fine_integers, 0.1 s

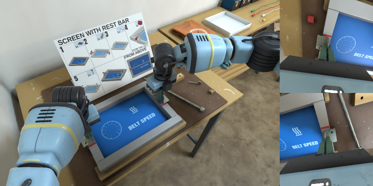R 557 22 953, 0 0 -100, 0 -100 0, 3. L 561 346 952, 0 0 -100, 0 -100 0, 3. Base. Camera 209 339 1532, 54 -34 -77, -55 -84 -2
55678,2205,95327,31409,-27,-58,279,56051,34569,95180,-31415,-17,43,279,0,0,0

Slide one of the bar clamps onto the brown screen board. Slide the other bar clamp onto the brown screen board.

55675,1905,95327,31405,-21,-58,0,56052,34866,95180,-31390,-27,19,0,0,-9,0
